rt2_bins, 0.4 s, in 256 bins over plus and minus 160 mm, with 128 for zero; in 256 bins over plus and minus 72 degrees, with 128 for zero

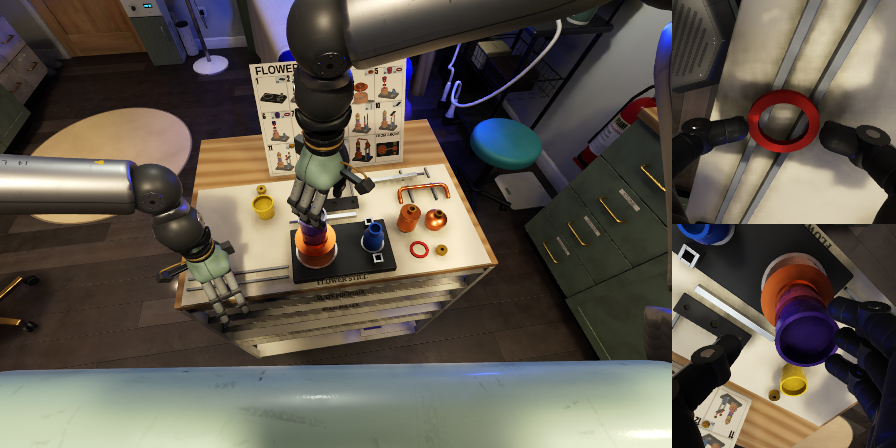R 450 18 1080, -2 2 -100, -78 62 3, 65, tips 0 -40 145, 23 38 146, 0 43 147, -23 38 146. L 381 261 880, 0 0 -100, 90 44 0, 45, tips 0 32 129, 23 -102 129, 0 -30 131, -23 -102 129. Base. Head -1 57. Camera 124 2 1516, 54 -1 -84, -1 -100 0

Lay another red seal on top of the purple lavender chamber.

0 127 51 107 127 127 146 116 128 128 128 128 128 128 128 126 128 128 128 128 128 127 128 128 128 128 203 128 125 128 128 128 128 128 133 128 128 128 128 128 128 128 128 128
